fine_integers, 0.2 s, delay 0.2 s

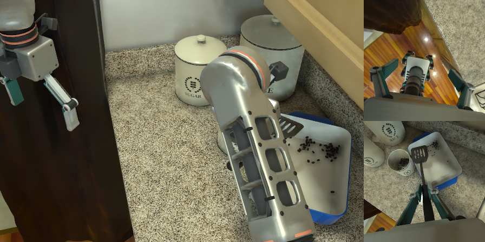R 588 -435 209, 48 -5 -88, -10 -100 0, 18. L 418 -31 233, 0 0 -100, 0 -100 0, 144. Camera 39 -581 766, 64 37 -67, 50 -86 0
58776,-43519,20925,30127,-1461,7765,1766,41767,-3077,23331,31402,41,-13,14397

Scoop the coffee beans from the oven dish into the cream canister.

59642,-43810,13134,28934,-4787,8239,11,41769,-3083,23330,31398,35,-5,14400
